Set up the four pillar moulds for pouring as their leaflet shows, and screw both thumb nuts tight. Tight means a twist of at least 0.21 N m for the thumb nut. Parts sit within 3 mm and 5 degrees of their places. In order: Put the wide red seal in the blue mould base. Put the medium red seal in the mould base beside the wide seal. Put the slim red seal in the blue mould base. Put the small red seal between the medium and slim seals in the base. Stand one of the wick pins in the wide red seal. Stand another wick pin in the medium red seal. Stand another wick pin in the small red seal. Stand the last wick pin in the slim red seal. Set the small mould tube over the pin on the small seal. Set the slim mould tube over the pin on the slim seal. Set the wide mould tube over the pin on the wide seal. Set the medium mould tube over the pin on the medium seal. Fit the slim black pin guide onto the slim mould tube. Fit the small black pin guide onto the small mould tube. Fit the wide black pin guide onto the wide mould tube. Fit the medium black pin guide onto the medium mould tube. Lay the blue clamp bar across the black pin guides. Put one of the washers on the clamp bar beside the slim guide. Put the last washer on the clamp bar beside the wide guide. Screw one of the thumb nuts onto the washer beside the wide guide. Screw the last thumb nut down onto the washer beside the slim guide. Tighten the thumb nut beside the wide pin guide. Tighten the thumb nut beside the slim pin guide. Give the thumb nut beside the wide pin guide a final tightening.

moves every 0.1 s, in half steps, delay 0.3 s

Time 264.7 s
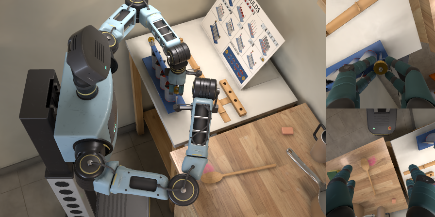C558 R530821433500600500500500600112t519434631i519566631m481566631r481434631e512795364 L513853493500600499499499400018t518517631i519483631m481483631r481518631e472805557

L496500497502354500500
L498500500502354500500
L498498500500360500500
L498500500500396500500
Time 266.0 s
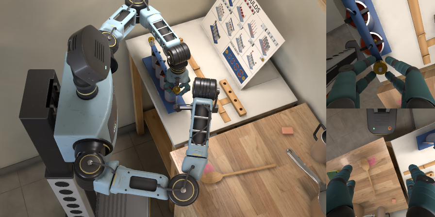C558 R530821433500600500500500600112t519434631i519566631m481566631r481434631e512795364 L513853493500600500600500495018t518517631i519483631m481483631r481518631e472806557

L498500498500558500500t501500500i500504500r500496500
L498500498500592500500t500497499i500504499m500504499r500497499
L498498498500620498500t500493497i500510496m500510496r500491497
L498498498500634498500t500489495i500515493m500515493r500487494
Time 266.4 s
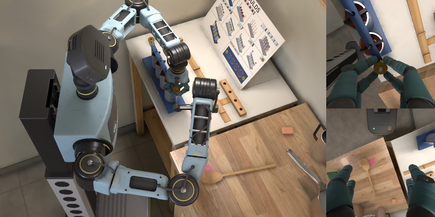C558 R530821433500600500500500600112t519434631i519566631m481566631r481434631e512795364 L513853493500600500600500490010t518512631i519486631m481487631r481514631e473806557

L498498498500638498500r500487494
L498498498500640500500t499492497e504492499
L498496498500642500500t499494498i500511495m500510496r500492496
L498496498500642500500t499495498i500510496m500508496r500493497
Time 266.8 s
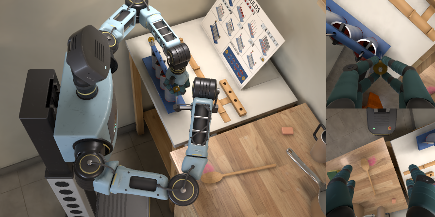C558 R530821433500600500500500600112t519434631i519566631m481566631r481434631e512795364 L513853493500600500580500440002t519508630i519490630m481492630r481509629e473806557

L498496498500642500500t499496499i500509497m500507497r500494498
L498498498500642500500t499497499i500507497m500506497r500495498
L498498498500642500500t499498499i500506498m500505498r500496499
L498498498500642500500t499499499i500505498m500504499r500497499
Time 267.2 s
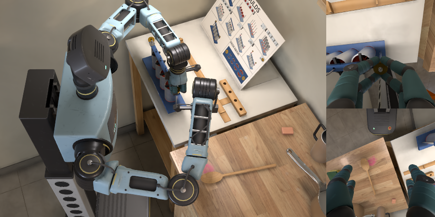C558 R530821433500600500500500600112t519434631i519566631m481566631r481434631e512795364 L513854493500600500517500401000t519507629i519491630m481493630r481508629e473805557

L499498496500642500500t499499500i500503499m500502500r500498500
L499498496500642500500t499499500r500499499
L497498495500642500500m500502499
L497498495500642500500t499499500i500502499m500502499r500499500
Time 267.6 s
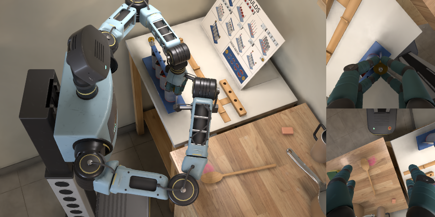C558 R530821433500600500500500600112t519434631i519566631m481566631r481434631e512795364 L513854492500600500444500417001t519508630i519491630m481493630r481509630e473805557

L496498497500642500500m500499500
L498498498500634500500i500499500r500501500e502494500
L498498498500600500500r500501500
Lm500499500
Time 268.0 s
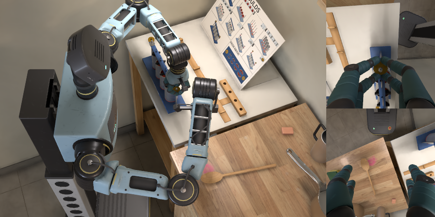C558 R530821433500600500500500600112t519434631i519566631m481566631r481434631e512795364 L513853492500600500402500478000t519507630i519491630m481493630r481509630e473805557

hold
Lt499501500
Li500499501m500498501r500501501
hold
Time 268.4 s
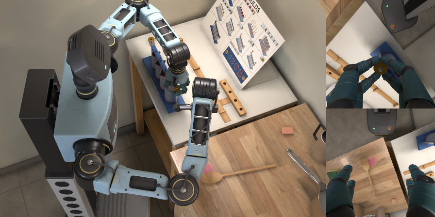C558 R530821433500600500500500600112t519434631i519566631m481566631r481434631e512795364 L513853492500600500407500536001t519508630i519490630m481492630r481510630e473804557

hold
Lt499502500i500498500m500497500r500502500
Lt499506501i500496500m500493501r500504500
Lt499509501i500494500m500491501r500506500
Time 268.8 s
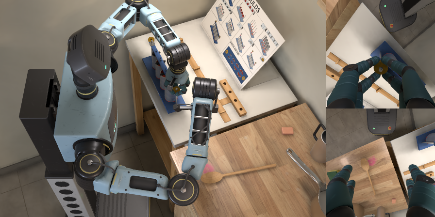C558 R530821433500600500500500600112t519434631i519566631m481566631r481434631e512795364 L513853492500600500408500540003t519508630i519489631m481492630r481511631e473804557

Li500494500m500491501
Lt500505500m500494500r500504500
Li500498500m500497500r500502500
Lm500499500
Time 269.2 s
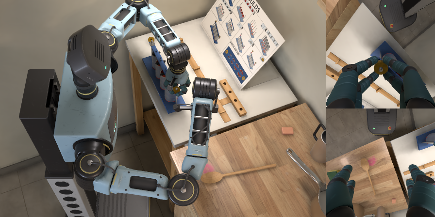C558 R530821433500600500500500600112t519434631i519566631m481566631r481434631e512795364 L513853492500600500408500539011t518513631i519486631m481487631r481514631e473804557

L496496499
L496476499500490500500t500499500
L496450501500476500500
L494428517500444500500
L488422536500414500500
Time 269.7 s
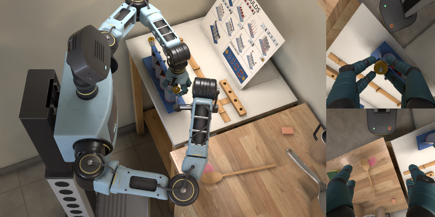C558 R530821433500600500500500600112t519434631i519566631m481566631r481434631e512795364 L513853492500600500408500540019t518518631i519483631m481482631r481518631e473804557

L481438563500388500500
L472462584500374500500
L471484590500368500500
L471498588502368500500
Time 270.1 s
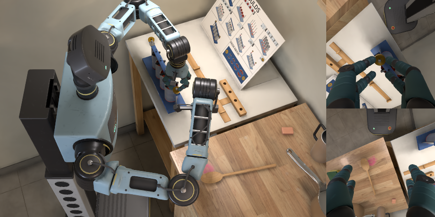C558 R530821432500600500500500600112t519434631i519566631m481566631r481434631e512795364 L512844494500600500402500517018t518517631i519483631m481482631r481518631e471801558

L475504581502368500500
L476508577502366500500
L476508575500366500500
L474510574500366500500e416468499
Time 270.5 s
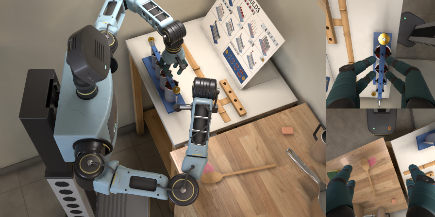C558 R530821433500600500500500600112t519434631i519566631m481566631r481434631e512795364 L509840508500600499413500451018t518517631i519483631m481482631r481518631e456794563

L474510576500366500500
L474508576500366500500
L474508576502366500500
L474508576502366500500
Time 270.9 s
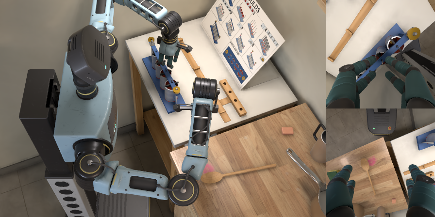C558 R530821433500600500500500600112t519434631i519566631m481566631r481434631e512795364 L505842520500600499467500406018t518517631i519483631m481482631r481518631e442787564

L474508574502368500500e448478485
L474508574500366500500e450478483
L476508575500366500500e456482485
L476508577500366500500e464482484
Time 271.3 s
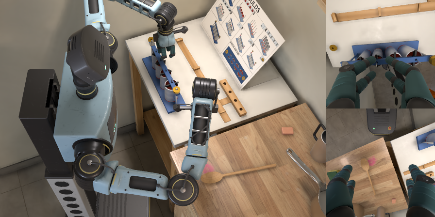C558 R530821433500600500500500600112t519434631i519566631m481566631r481434631e512795364 L502843532500600499537499407018t518517631i519483631m481482631r481518631e431782562

L476508577502366500500e470482486
L476508577502368500500e474484486
L476508577502366500500e474488488
L476508577502366500500
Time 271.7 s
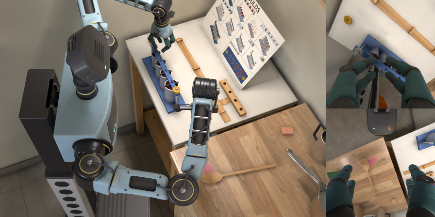C558 R530821433500600500500500600112t519434631i519566631m481566631r481434631e512795364 L498845544500600499589499455018t518517631i519483631m481482631r481518631e423779560

L474508576502366500500
L474508576502368500500
L474508574500368500500
L476510577500366500500e496496497
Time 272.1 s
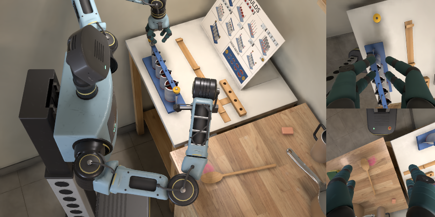C558 R530821433500600500500500600112t519434631i519566631m481566631r481434631e512795364 L495847557501600499597500525018t518517631i519483631m481482631r481518631e419777558

L474520586500366500500
L470534594502366500500
L472562586502368500500
L476586566502374500500
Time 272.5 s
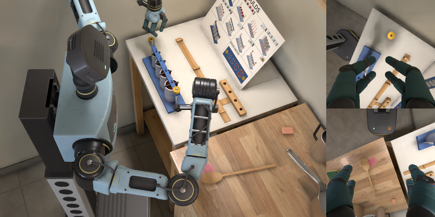C558 R530821433500600500500500600112t519434631i519566631m481566631r481434631e512795364 L491848569500600499556500583018t518517631i519483631m481482631r481518631e417775556

L483606541502406500500e533518517
L492612519502442500500e537528520
L495602505502472500500
L498582500
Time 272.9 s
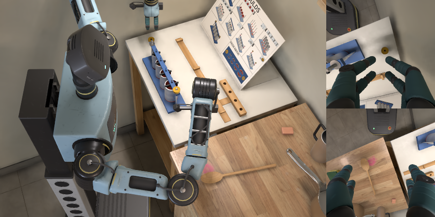C558 R530821433500600500500500600112t519434631i519566631m481566631r481434631e512795364 L487856582500600499488501599018t518517631i519483631m481482631r481518631e419775557

L496552497
hold
hold
L498502498
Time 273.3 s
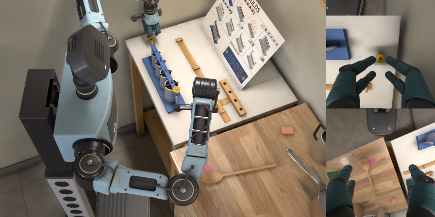C558 R530821433500600500500500600112t519434631i519566631m481566631r481434631e512795364 L486873585500600500463500593018t518517631i519483631m481482631r481518631e425779560

hold
hold
L498510498t500502500i500498500m500499500r500501500
L498520498
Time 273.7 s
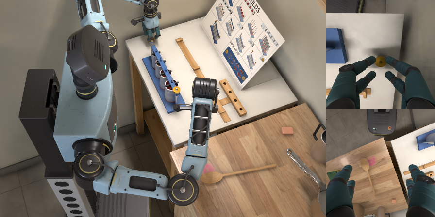C558 R530821433500600500500500600112t519434631i519566631m481566631r481434631e512795364 L486876585500600500463500593018t518517631i519483631m481482631r481518631e426779561

L498528498
L498530498
L498528498
L498526498
hold
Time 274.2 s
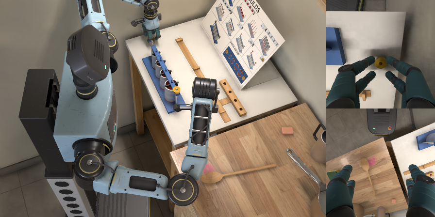C558 R530821433500600500500500600112t519434631i519566631m481566631r481434631e512795364 L486879585500600500463500593022t518519631i519481631m481481631r481519631e427780561

L498510498
hold
hold
hold
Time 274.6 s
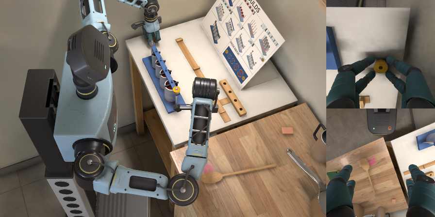C558 R530821433500600500500500600112t519434631i519566631m481566631r481434631e512795364 L486883585500600500463500593022t518519631i519481631m481481631r481519631e429782562

hold
Lt500495500i500505500m500505500r500495500
hold
Lt500495500m500505500
Lt500495500i500505500m500505500r500495500
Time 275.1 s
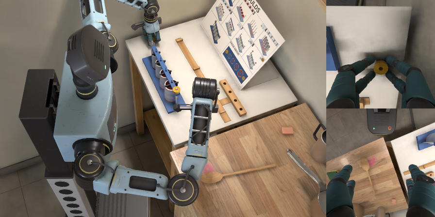C558 R530821433500600500500500600112t519434631i519566631m481566631r481434631e512795364 L486884585500600500463500593022t518519631i519481631m481481631r481519631e429782562

Lt500499500i500501500m500502500r500499500
Lt500494498i500508497m500509497r500492497
Lt500490496i500515494m500515494r500485494
Lt500490496m500515494
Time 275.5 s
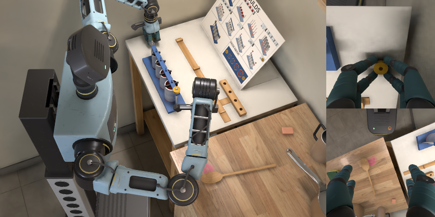C558 R530821433500600500500500600112t519434631i519566631m481566631r481434631e512795364 L486884585500600500463500593010t518513631i519486631m481487631r481513631e429782562

L498486498
L496464497i500509496m500508496
L497432495500498500500t500496499i500506498m500504499r500496499
L497396493500492500500t499497499i500504498m500502499r500498499e457474483
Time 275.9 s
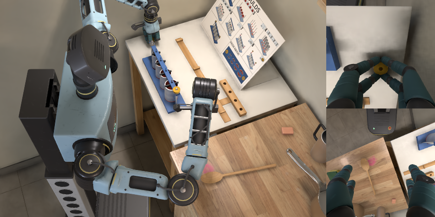C558 R530821433500600500500500600112t519434631i519566631m481566631r481434631e512795364 L486884585500600500463500593000t519508629i519493629m481495629r481505628e429782562

L498370479500486500500t499498500i500503499m500501500r500499500
L501354457500478500500t499499500i500502499m500499500r500501500
L501356425500470500500t499500500i500501500m500498501r500501501
L504370395498466500500t499500500i500500501m500497501r500502501
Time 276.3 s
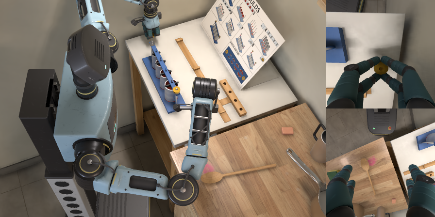C558 R530821433500600500500500600112t519434631i519566631m481566631r481434631e512795364 L486873584500600501461500592000t520508630i519491630m481495629r481506629e426779560

L504392374498462500500t499501500r500502501e461470471
L503416370498462502500i500499500m500497501r500503501e472482480
L501450388498464502500m500497501
L498488420498472502500
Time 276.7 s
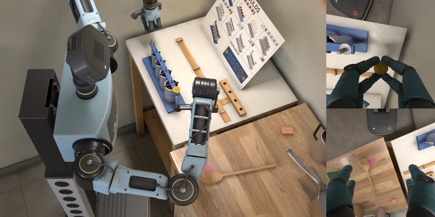C558 R530821433500600500500500600112t519434631i519566631m481566631r481434631e512795364 L487852573501600501448499585002t520509630i519490631m481494629r481507630e417772555

L498512453498482502500t499500500m500496501r500503501
Lm500497501
L498510489i500502500m500499500r500499500
Lt499498499i500503499m500502499
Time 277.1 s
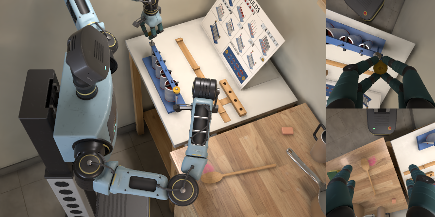C558 R530821432500600500500500600112t519434631i519566631m481566631r481434631e512795364 L487844557500600501433499574005t519510631i519489631m481492630r481509630e413770553

Lr500498499
Li500503499
hold
L498502498m500503499r500498499
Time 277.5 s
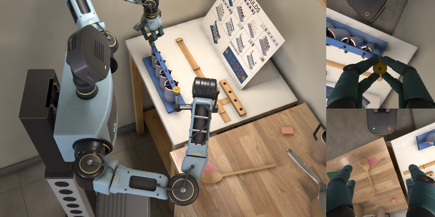C558 R530821433500600500500500600112t519434631i519566631m481566631r481434631e512795364 L487846555500600500431500573005t519510631i519489631m481491630r481509630e414770553

L498508498t500497499i500504498r500497499
L496514497
L496516497m500503499
L496520497
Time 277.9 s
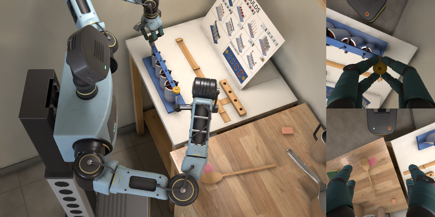C558 R530821433500600500500500600112t519434631i519566631m481566631r481434631e512795364 L488847555500600500431500573005t518510630i519489631m481491630r481509630e414770553

L496524497
L496524497
hold
hold
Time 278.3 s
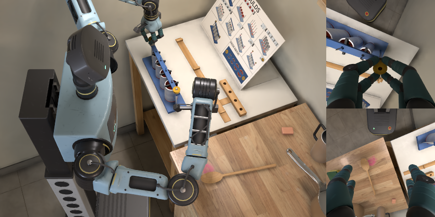C558 R530821433500600500500500600112t519434631i519566631m481566631r481434631e512795364 L487850555500600500431500573004t519510630i519490630m481492630r481509630e415770553

hold
hold
L497500495500544500500t500497499i500505498m500505498r500496498
L497500495500590500500t500496499i500507498m500506498r500494498e497510504
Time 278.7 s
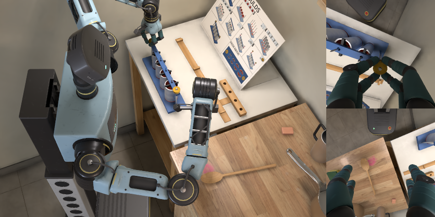C558 R530821433500600500500500600112t519434631i519566631m481566631r481434631e512795364 L487852555500600500431500573004t519509630i519490630m481491630r481509630e416770554

L497500495500628500500
L497498495500646500500
L495498497500652500500i500506498r500495498e500510502
L495498497500654500500i500504499m500503499r500496499
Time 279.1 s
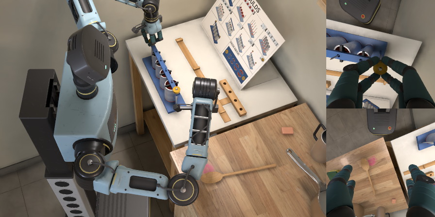C558 R530821433500600500500500600112t519434631i519566631m481566631r481434631e512795364 L488852555500600500452500588003t519509630i519490630m481492630r481509630e416770554

L495498497500654500500t499498499i500503499m500502499r500497499
L495500497500654500500i500502499m500501499r500498499e497512504
L495500497500654500500t499499500i500501500m500500501r500499500
L496498497500654498500
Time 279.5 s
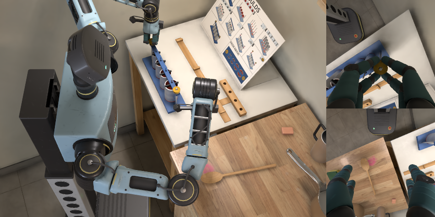C558 R530821433500600500500500600112t519434631i519566631m481566631r481434631e512796364 L488852556500600500529500596002t519509631i519491630m481493630r481509630e415772554

L496498499500654498500m500501500e498510502
L496498499500654498500m500500499
L496500499502654500500m500499499
L496500499502654500500i500500499m500499500r500499499e502508502
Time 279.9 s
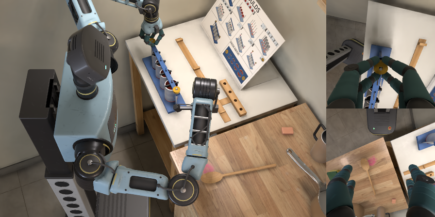C558 R530821433500600500500500600112t519434631i519566631m481566631r481434631e512795364 L488852556500600500590500544004t519510631i519490631m481493631r481510631e415773555

L496498499502654500500
L496498499500654500500t500499500m500499501e500510502
L496498499500654500500
L496498499500654500500e500510502
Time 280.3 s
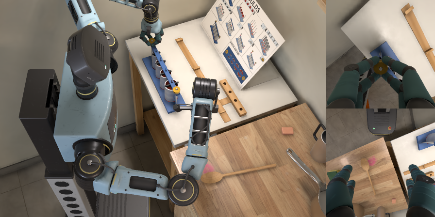C558 R530821432500600500500500600112t519434631i519566631m481566631r481434631e512795364 L488852555500600500594500465004t519510631i519490631m481492630r481510631e414774555

L496498499500654500500
L496498497500656500500
L496498497500654500500i500501500e502508502
L496498497500654500500
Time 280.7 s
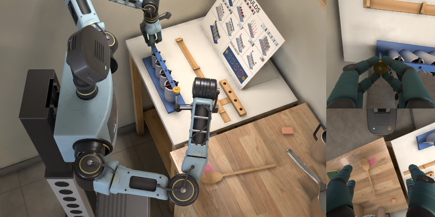C558 R530821433500600500500500600112t519434631i519566631m481566631r481434631e512795364 L488852555500600500538500408005t519510631i519489630m481492630r481510630e414775555

L496498499500652500500i500501500r500500501
L496498497500652500500e500510502
L498500498500652500500
L498500498500646500500m500499500
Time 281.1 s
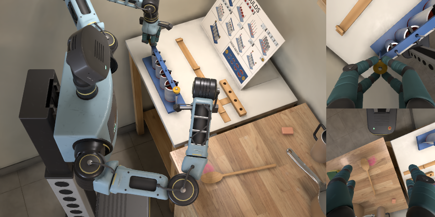C558 R530821433500600500500500600112t519434631i519566631m481566631r481434631e512795364 L488852555500600500458500409005t519510631i519488631m481492631r481510630e414776555

L498500498500608500500
L498498498500564500500
hold
hold
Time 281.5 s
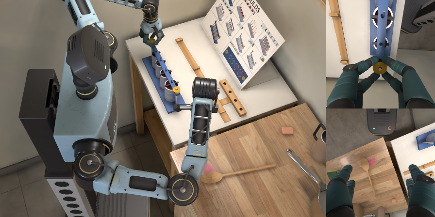C558 R530821433500600500500500600112t519434631i519566631m481566631r481434631e512796364 L487852555500600500406500467005t519510631i519488631m481491631r481510631e413777555

hold
hold
L496500497500498500500i500501500
L497498495500488500500
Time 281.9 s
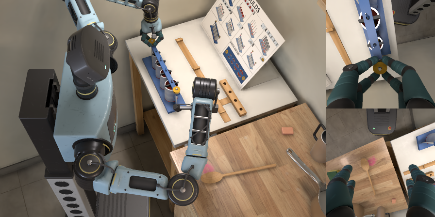C558 R530821433500600500500500600112t519434631i519566631m481566631r481434631e512796364 L487852555500600500401500485005t519510631i519488631m481491631r481510631e413777555

L497498495500450500500t500501500i500499500m500499500r500501500e500504502
L499498496500408500500t500504500i500497500m500497500r500504500
L498498498500372500500t500506500i500494500m500495500r500506500
L498500498500354500500t500507500i500492500m500494500r500508500e502498500
L496500497502348500500i500494500m500494500r500505500
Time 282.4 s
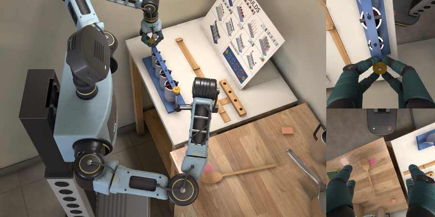C558 R530821433500600500500500600112t519434631i519566631m481566631r481434631e512796364 L487852555500600500402500478006t519510631i519488631m481490631r481510631e413777555

L496498497502346500500t500502500i500499500m500496500r500502500
L498498500500346500500m500499500e502496500
L498498500500344498500i500502500
L498500500500344498500
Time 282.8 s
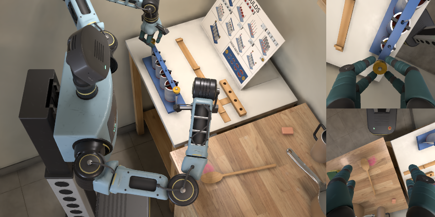C558 R530821432500600500500500600112t519434631i519566631m481566631r481434631e512795364 L488853555500600499441499420019t519517631i519481631m481484631r481517631e414777555

L498500498500344500500e502496500
L498498498500344500500
L498498498500346500500
L498498498500346500500e502496500
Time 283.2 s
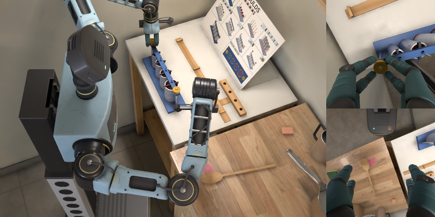C558 R530821433500600500500500600112t519434631i519566631m481566631r481434631e512795364 L488852555500600500519500402019t519517631i519482631m481482631r481517631e414775555

L498498498500346500500
L496498497500344500500
L496498497500344500500e504494499
L498498498500344500500
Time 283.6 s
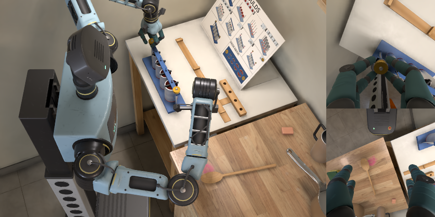C558 R530821433500600500500500600112t519434631i519566631m481566631r481434631e512795364 L488853555500600499585499448018t519517631i519483631m481483631r481517631e414774555

L498498498500344500500e504498501
L498498498500344500500
L498498500500346500500
L498500498500346500500e506494501
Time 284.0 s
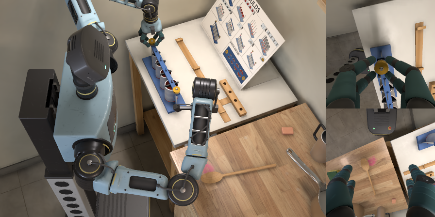C558 R530821433500600500500500600112t519434631i519566631m481566631r481434631e512795364 L488852555501600500596499528018t519517631i519483631m481483631r481517631e414773554

L498498498500346500500
L498498498500344500500
L496498497500344500500e502496500
L496498497498344500500
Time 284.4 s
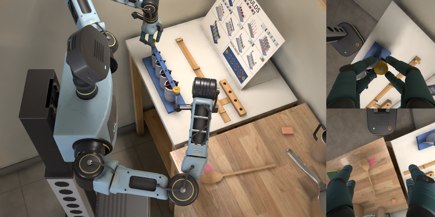C558 R530821433500600500500500600112t519434631i519566631m481566631r481434631e512795364 L487852556501600500544499590018t519517631i519483631m481483631r481517631e415772554

L496498497498344500500
L498498500498344500500
L498498500500352500500e506492499
L498498498500392500500
